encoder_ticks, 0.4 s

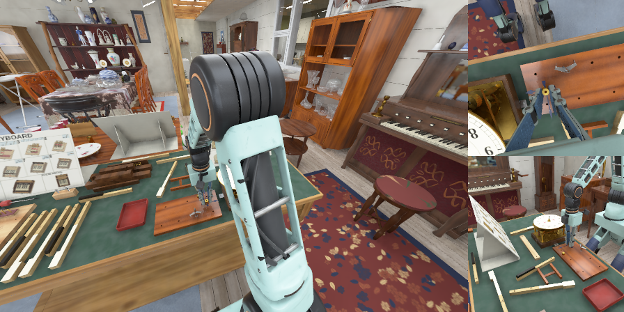R joints -12 20 -7 113 3 47 4, 461 51 57, 0 0 -100, -1 100 0, 17. Torso joints 230. Base. Camera 2 103 603, 76 -30 -58, -37 -93 0
1908,2278,1972,3334,2086,2582,2088,17,230,0,0,2048

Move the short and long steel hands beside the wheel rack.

1908,2280,1972,3335,2086,2579,2088,7,230,0,0,2048
